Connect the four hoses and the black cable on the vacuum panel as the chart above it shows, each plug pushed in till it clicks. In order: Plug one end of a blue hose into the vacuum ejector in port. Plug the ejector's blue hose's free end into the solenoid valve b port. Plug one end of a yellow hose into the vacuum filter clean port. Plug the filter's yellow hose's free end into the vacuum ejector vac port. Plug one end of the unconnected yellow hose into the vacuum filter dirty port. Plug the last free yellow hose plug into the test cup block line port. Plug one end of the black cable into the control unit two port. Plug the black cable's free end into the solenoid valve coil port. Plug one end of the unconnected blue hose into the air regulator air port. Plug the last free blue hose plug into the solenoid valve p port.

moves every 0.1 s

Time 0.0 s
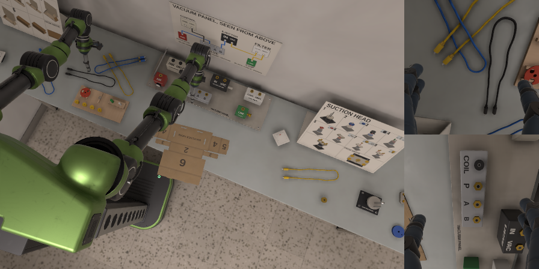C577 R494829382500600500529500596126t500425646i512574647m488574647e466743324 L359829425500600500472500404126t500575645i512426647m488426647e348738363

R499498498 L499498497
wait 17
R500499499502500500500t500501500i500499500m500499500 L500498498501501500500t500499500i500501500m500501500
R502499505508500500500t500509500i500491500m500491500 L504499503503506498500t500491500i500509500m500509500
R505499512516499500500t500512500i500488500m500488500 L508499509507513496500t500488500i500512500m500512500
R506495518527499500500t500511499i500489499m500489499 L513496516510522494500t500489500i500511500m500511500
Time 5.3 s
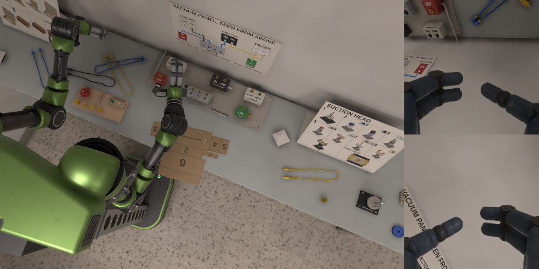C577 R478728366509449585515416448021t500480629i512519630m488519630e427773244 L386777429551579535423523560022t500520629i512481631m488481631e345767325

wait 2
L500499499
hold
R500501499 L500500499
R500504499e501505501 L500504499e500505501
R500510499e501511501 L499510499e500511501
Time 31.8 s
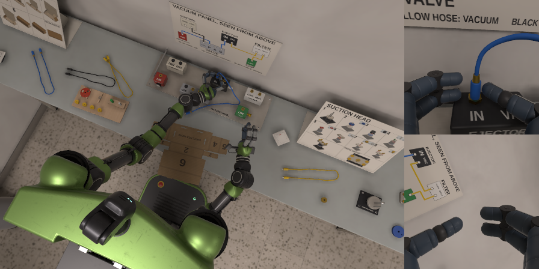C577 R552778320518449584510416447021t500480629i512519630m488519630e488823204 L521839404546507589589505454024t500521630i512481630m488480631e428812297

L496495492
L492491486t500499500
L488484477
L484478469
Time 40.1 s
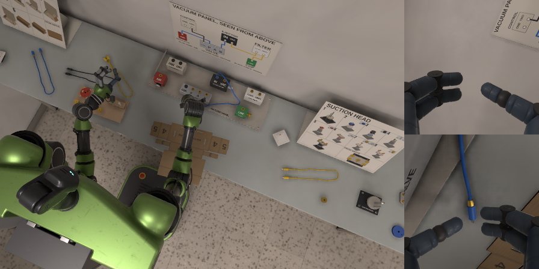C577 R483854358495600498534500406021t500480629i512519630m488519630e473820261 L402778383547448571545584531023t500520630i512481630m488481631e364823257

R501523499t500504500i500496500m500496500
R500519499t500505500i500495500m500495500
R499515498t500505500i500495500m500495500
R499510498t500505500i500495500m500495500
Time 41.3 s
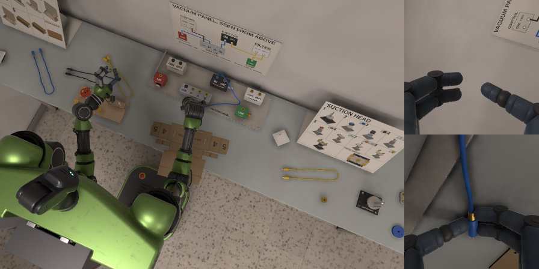C577 R483861358495600498534500406006t500489627i512511629m488512630e473821259 L402778383547448571545584531023t500520630i512481630m488481631e364823257

hold
R500496498
R501489498501499500500
R507484500505494498500
R514482502510488496500
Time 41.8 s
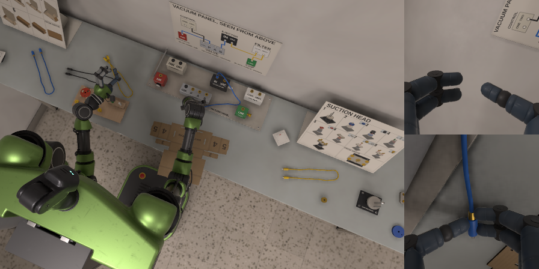C577 R484858358496600501537502407005t500489627i512511630m488512630e473821259 L402778383547448571545584531023t500520630i512481630m488481631e364823257

R523481505516482492500
R529479506521477490500
R534477508525474488500
R536477508526473487500
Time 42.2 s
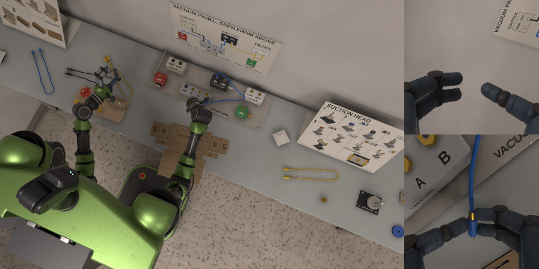C577 R494852360504597523560516421005t500489627i512511630m488512630e474821256 L402778383547448571545584531023t500520630i512481630m488481631e364823257

R536477508527474486500
R536476507528475485500
R534476507529476484500
R533477506530477483500
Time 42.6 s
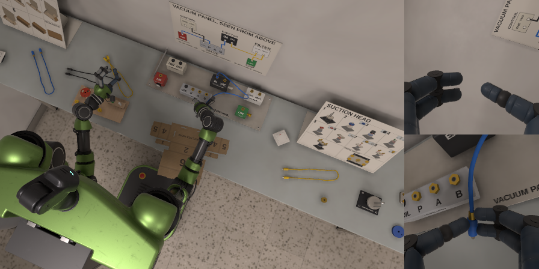C577 R505845364508585552581525447005t500489627i512511630m488512630e476822252 L402778383547448571545584531023t500520630i512481630m488481631e364823257

R531477506530478483500
R530477505530479483500
R528477505531480483500
R525476504532481483500
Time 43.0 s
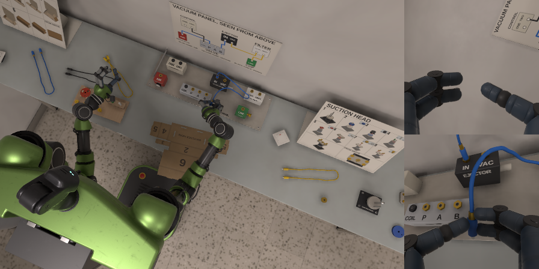C577 R514837366506562578595521476005t500489627i512511630m488512630e478822249 L402778383547448571545584531023t500520630i512481630m488481631e364823257

R518477504533481484500
R509477503533481485500
R494480504533480487500
R481485508532479489500
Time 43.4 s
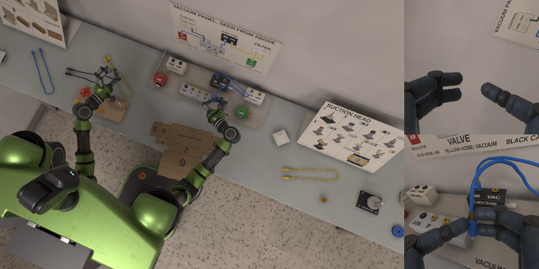C577 R516830368495531595600509502005t500489627i512511630m488512630e481822250 L402778383547448571545584531023t500520630i512481630m488481631e364823257

R473502520528481491500
R472518533523483492500
R478527536516488494500
R485526531510493496500
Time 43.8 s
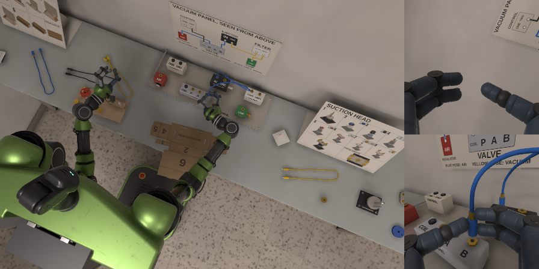C577 R508834378480508598598499521005t500489627i512511630m488512630e485820257 L402778383547448572545584531023t500520630i512481630m488481631e364823257

R491517519
hold
R498502502500499499500
hold
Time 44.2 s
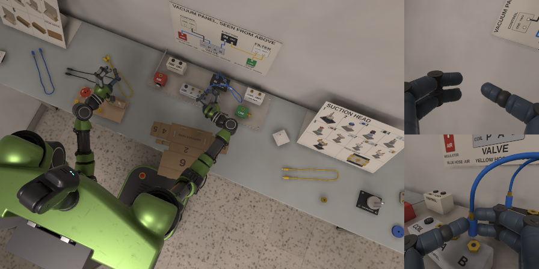C577 R507837381478506597597497522005t500489627i512511630m488512630e487818261 L402778383547448571545584531023t500520630i512481630m488481631e364823257

hold
hold
hold
hold
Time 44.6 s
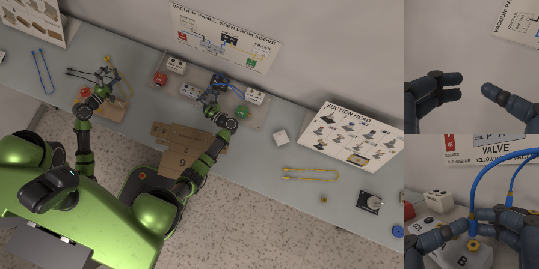C577 R507838381477506597597497523005t500489627i512511630m488512630e487818262 L402778383547448571545584531023t500520630i512481630m488481631e364823257

hold
hold
R499500499
R499503500
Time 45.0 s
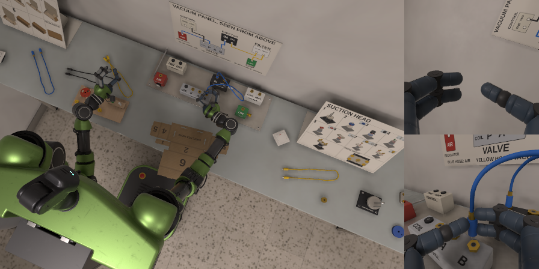C577 R507838381478506597597497523005t500489627i512511630m488512630e487818262 L402778383547448571545584531023t500520630i512481630m488481631e364823257

R499507500
R499508500
R499508500
R499506500
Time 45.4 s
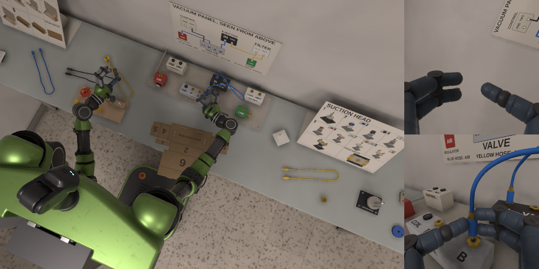C577 R507840382478506597597497523005t500489627i512511630m488512630e487817262 L402778383547448571545584531023t500520630i512481630m488481631e364823257

R499505499
R499504499
R499504499
Rt500504499i500496499m500495498
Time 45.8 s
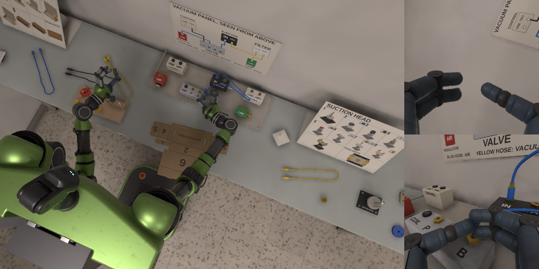C577 R506842381478506597597497523000t500496624i512506627m488506627e488817263 L402778383547448571545584531023t500520630i512481630m488481631e364823257

R500501500t500503500i500496499m500496499
Rt500499505i500499503m500499503
Rt500496504i500502502m500502502
Rt500501500i500498500m500498500
Rt500507496i500494497m500494497
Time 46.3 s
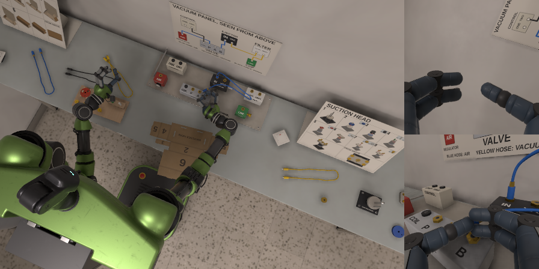C577 R507842382477506597597497523000t500494628i512505630m488506630e488817263 L402778383547448571545584531023t500520630i512481630m488481631e364823257

R500496498i500494497m500494497
R501488493t500499499i500501499m500501499
R501482491498501500500t500488502i500510501m500510501
R502482494493502501500t500484503i500515502m500515502
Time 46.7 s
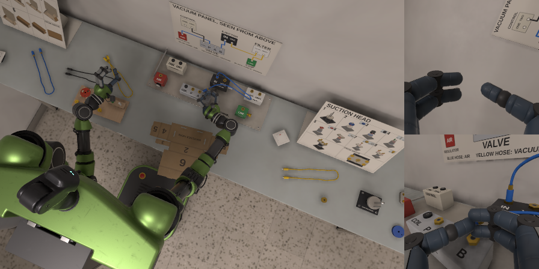C577 R507840381478507597597497523000t500494627i512506629m488506629e487818262 L402778383547448571545584531023t500520630i512481630m488481631e364823257

R502486501486505501500t500486503
R502490507478508502500
R501493511472511503500i500503500
R501495512469513503500
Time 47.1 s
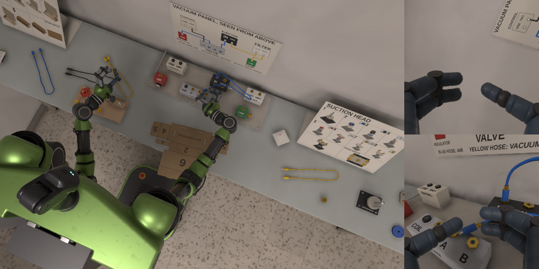C577 R508837382484526595599502516021t500480630i512519631m488519631e485819260 L402778383547448571545584531023t500520630i512481630m488481631e364823257

R501496511468516504500
R501497511468518504500
R500498510468521504500
R499499509468523504500
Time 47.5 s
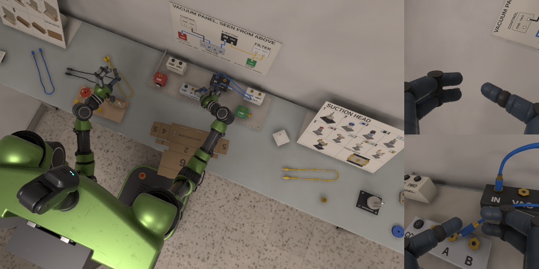C577 R508837385498557582600509496022t500480630i512519631m488519631e484817264 L402778383547448571545584531023t500520630i512481630m488481631e364823257

R498499509468524504500
R497499508469526503500
R496499507470527503500
R495499506471529502500
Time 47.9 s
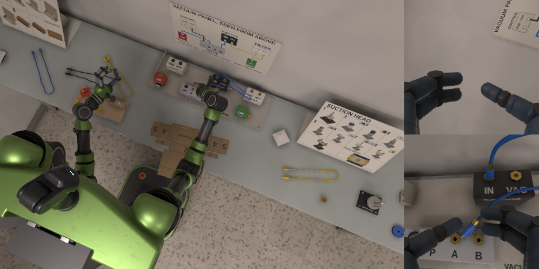C577 R508838388515581556594506467022t500480630i512519631m488519631e484814273 L402778383547448572545584531023t500520630i512481630m488481631e364823257

R495499505472531502500
R494499504473532501500
R494498502474533500500
R493498501475533499500
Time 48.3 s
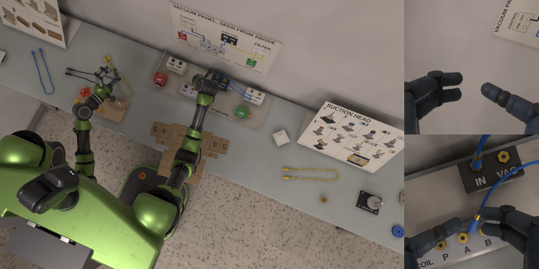C577 R507839389526594522578493438022t500480630i512519631m488519631e482807285 L402778383547448572545584531023t500520630i512481630m488481631e364823257

R493498500476534498500
R492498499478534498500
R492497498480533497500
R493497498484527497500
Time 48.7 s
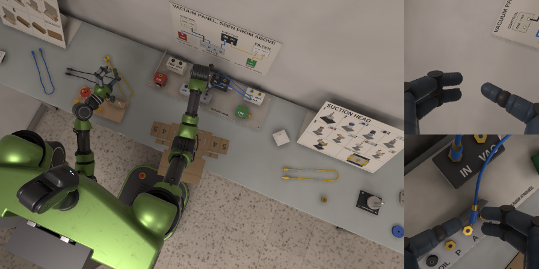C577 R505839388530595487551473418022t500480630i512519631m488519631e480798298 L402778383547448572545584531023t500520630i512481630m488481631e364823257

R495497498488520497500
R497498498493512498500
hold
hold
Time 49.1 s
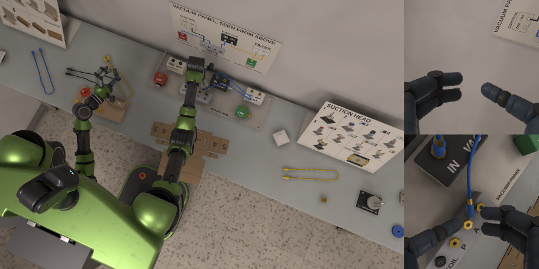C577 R504838388528592472535463414022t500480630i512519631m488519631e479792303 L402778383547448572545584531023t500520630i512481630m488481631e364823257

hold
hold
R503508497498502498500
R505517496494504496500
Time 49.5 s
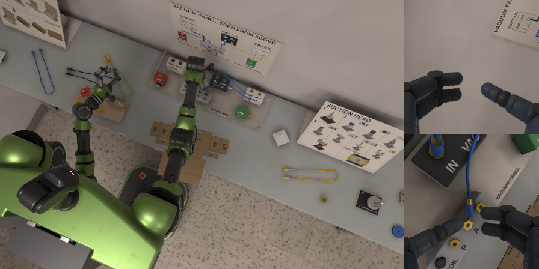C577 R504839387529591470533462414022t500480630i512519631m488519631e479792304 L402778383547448571545584531023t500520630i512481630m488481631e364823257

R507524494492506494500
R508525494491506494500
R507521494494505495500
R506516494
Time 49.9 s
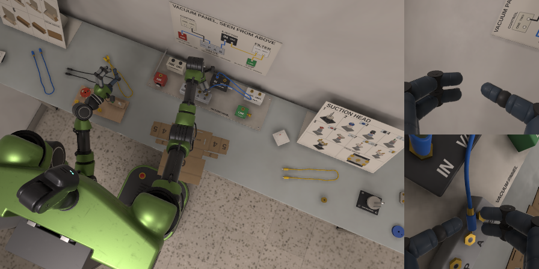C577 R506847386532586461525452416022t500480630i512519631m488519631e479787307 L402778383547448572545584531023t500520630i512481630m488481631e364823257

R503509495499501499500
hold
R501501498
Rt500504500i500496500m500495500
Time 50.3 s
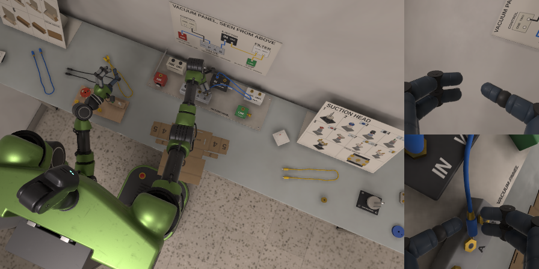C577 R507849385532586460525452416022t500480630i512519631m488519631e479787307 L402778383547448571545584531023t500520630i512481630m488481631e364823257

Rt500505500i500495500
Rt500505500i500495500m500495500
Rt500505500i500495500m500495500
Rt500505500i500495500m500495500
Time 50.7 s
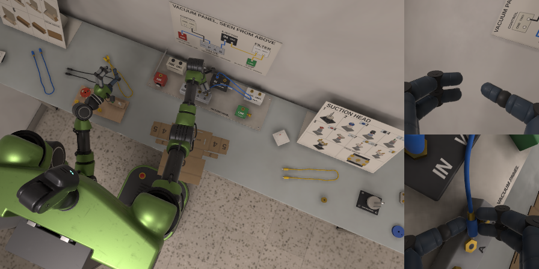C577 R507849385532586460525452416010t500486630i512513631m488513631e479787307 L402778383547448571545584531023t500520630i512481630m488481631e364823257

R500499498t500503500i500495500m500500499
Rt500501499i500499499m500498499
Rt500505497i500497498m500495498
Rt500509494i500495496m500492496
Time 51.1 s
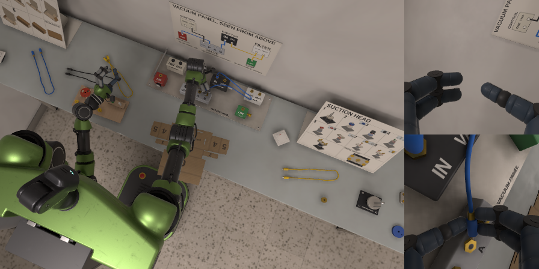C577 R507849385532586460525452416008t500487630i512511631m488513631e479788307 L402778383547448571545584531023t500520630i512481630m488481631e364823257

Rt500511493i500493496m500491495
hold
hold
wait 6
R500488498
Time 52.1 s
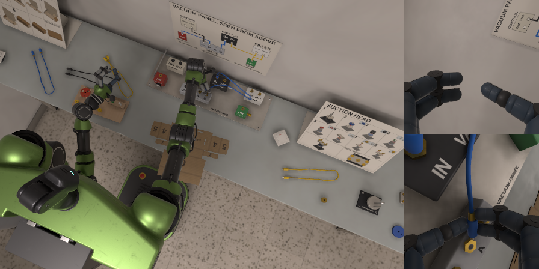C577 R507849385532586460525452416006t500488629i512511630m488512631e479788307 L402778383547448571545584531023t500520630i512481630m488481631e364823257

R500478499500499500500
R496472504503493501500
R492472510507486502500
R486471516512476502500
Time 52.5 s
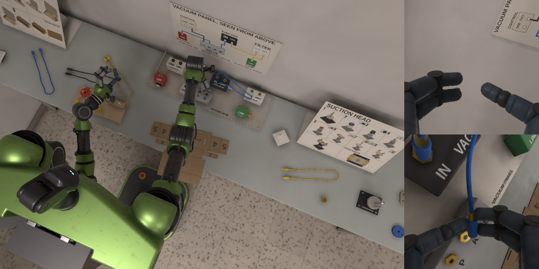C577 R506842386534587464530454416006t500488629i512511630m488512630e479789306 L402778383547448571545584531023t500520630i512481630m488481631e364823257

R483468520516469503500
R480465521518465502500
R479463522520463502500
R479463521521463501500
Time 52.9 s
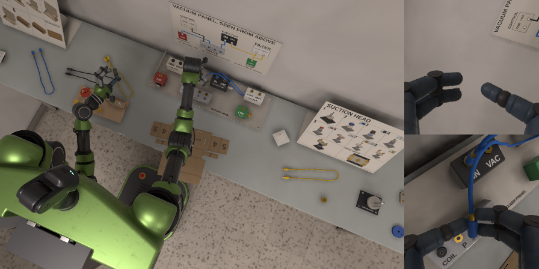C577 R501832394539592494559470425006t500488629i512511630m488512630e477795301 L402778383547448571545584531023t500520630i512481630m488481631e364823257

R479464519522463501500
R480464517523464501500
R480465515524464500500
R481466513525465500500
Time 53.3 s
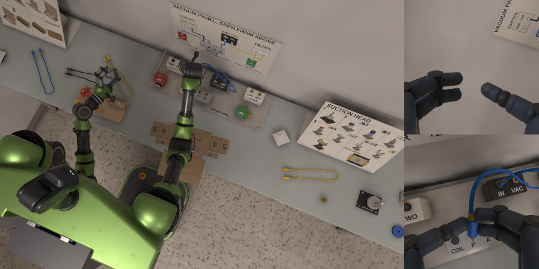C577 R495822400535590527583484446006t500488629i512511630m488512630e477800295 L402778383547448571545584531023t500520630i512481630m488481631e364823257

R482466511526466499500
R483468508527466499500
R485470505528467498500
R490475499529468498500
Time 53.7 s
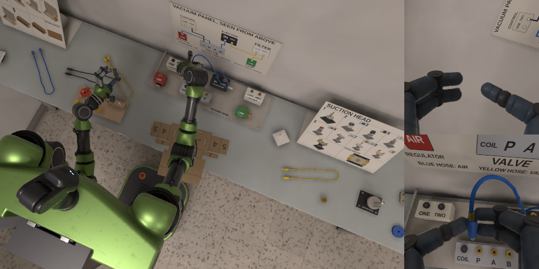C577 R488810405516575564598495482006t500488629i512511630m488512630e479805290 L402778383547448571545584531023t500520630i512481630m488481631e364823257

R496482490529469499500
R511496473529472500500
R525511456528476501500
R536525444525482502500
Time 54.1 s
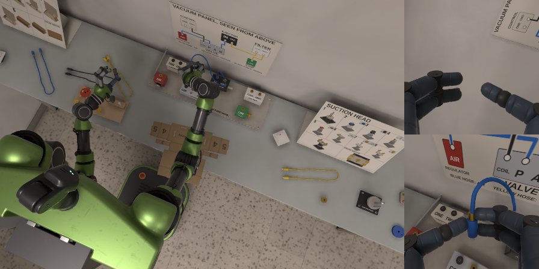C577 R489807400493551585599495512006t500488629i512511630m488512630e483811279 L402778383547448571545584531023t500520630i512481630m488481631e364823257

R541533439522487503500
R543540439519492504500
R541546444518495504500
R532552465520497505500
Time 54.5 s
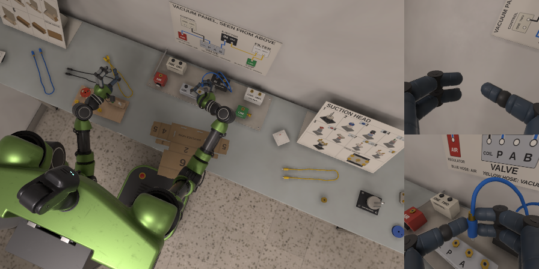C577 R502818381481530593597495522006t500488629i512511630m488512630e485818262 L402778383547448571545584531023t500520630i512481630m488481631e364823257

R520555487521498505500
R509549506519499504500
R501537514514500503500
R499522513508501501500
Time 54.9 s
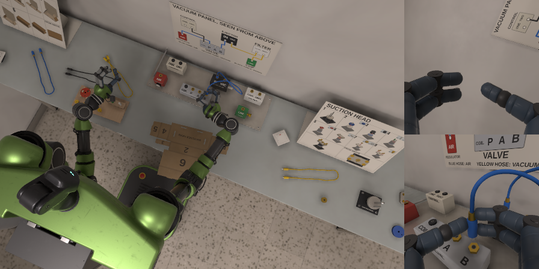C577 R507834380478509597597495523006t500488629i512511630m488512630e486818260 L402778383547448571545584531023t500520630i512481630m488481631e364823257

hold
hold
hold
R499500499
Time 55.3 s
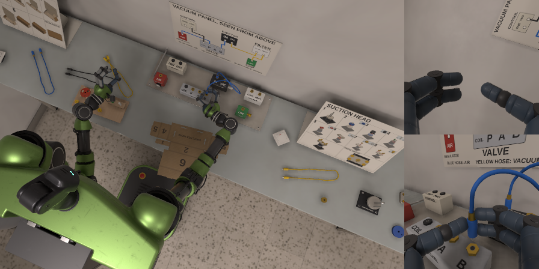C577 R507836382479506597597494522006t500488629i512511630m488512630e487818262 L402778383547448571545584531023t500520630i512481630m488481631e364823257

hold
hold
hold
R499499499
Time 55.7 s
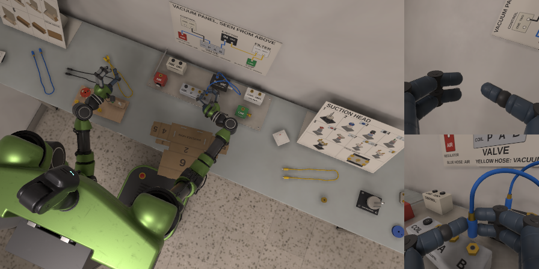C577 R507837382479507597597495522006t500488629i512511630m488512630e487818262 L402778383547448571545584531023t500520630i512481630m488481631e364823257

R499499500
hold
hold
hold
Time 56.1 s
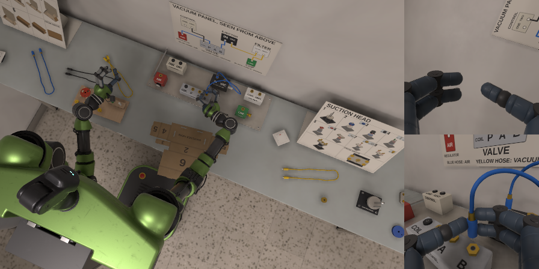C577 R507837382479507597597494522006t500488629i512511630m488512630e487818262 L402778383547448571545584531023t500520630i512481630m488481631e364823257

hold
hold
hold
R499506500
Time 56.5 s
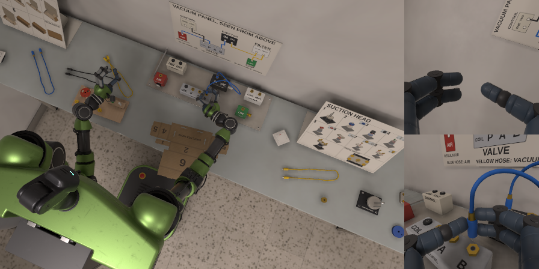C577 R507837382479507597597494522006t500488629i512511630m488512630e487818262 L402778383547448571545584531023t500520630i512481630m488481631e364823257

R498512500
R498514500
R499511500
R499508500
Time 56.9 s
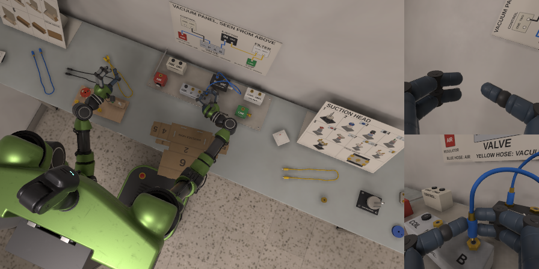C577 R506840382478506597597495522006t500488629i512511630m488512630e487817262 L402778383547448571545584531023t500520630i512481630m488481631e364823257

R500506500
R499505499
R499504499
hold
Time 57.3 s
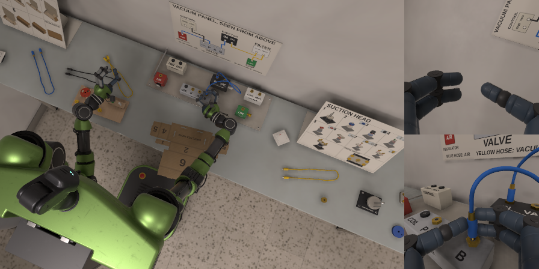C577 R506842382478506597597494522006t500488628i512511630m488512630e487817263 L402778383547448571545584531023t500520630i512481630m488481631e364823257

hold
hold
R499505499
R499507499t500514491i500489494m500488494
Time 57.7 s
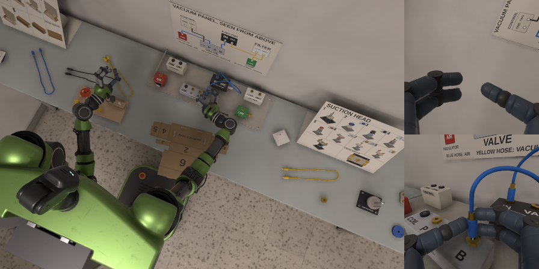C577 R506842382478506597597494522006t500488628i512511630m488512630e487817263 L402778383547448571545584531023t500520630i512481630m488481631e364823257

R499510499t500518486i500485491m500484491
R499512498
R499514498t500517487
R499516497
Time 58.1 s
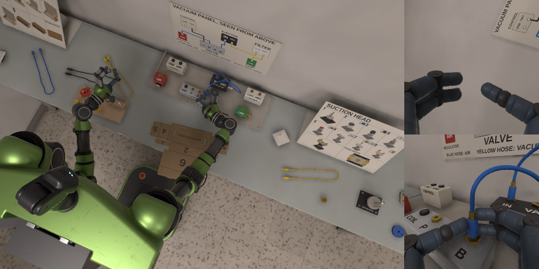C577 R506843383478506597597494522005t500489627i512511630m488512630e488817264 L402778383547448571545584531023t500520630i512481630m488481631e364823257

hold
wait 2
R499512498
hold
hold
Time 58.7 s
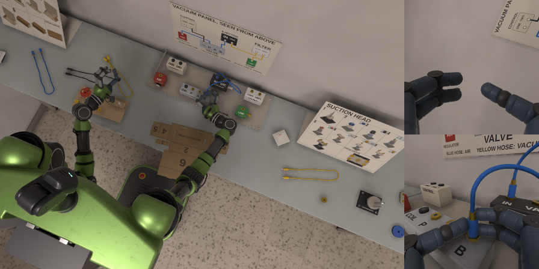C577 R506844382479506597597493522005t500489627i512511630m488512630e488817264 L402778383547448571545584531023t500520630i512481630m488481631e364823257

R499509498499500501500
R499507498
R499504499
R499502499
Rt500511492i500490494m500489494
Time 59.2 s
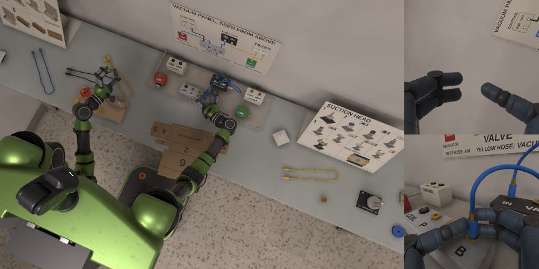C577 R506844382478506597597494522005t500489627i512511630m488512630e488817264 L402778383547448571545584531023t500520630i512481630m488481631e364823257

R499502499t500500499i500500499m500499498
Rt500492502i500507501m500506500
Rt500491502i500508501m500507500
Rt500491503i500508501m500507501
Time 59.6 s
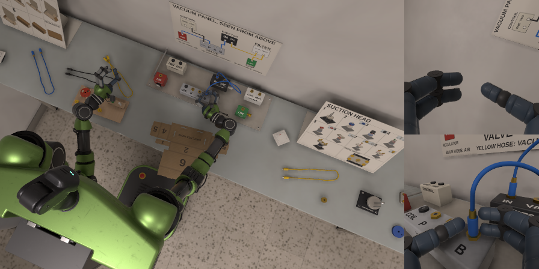C577 R506845382478507597597494522016t500483629i512516630m488517630e488817264 L402778383547448571545584531023t500520630i512481630m488481631e364823257

Rt500496501i500504500
Rt500499500i500501500m500501500
R500498497i500499500
R502495492m500499500
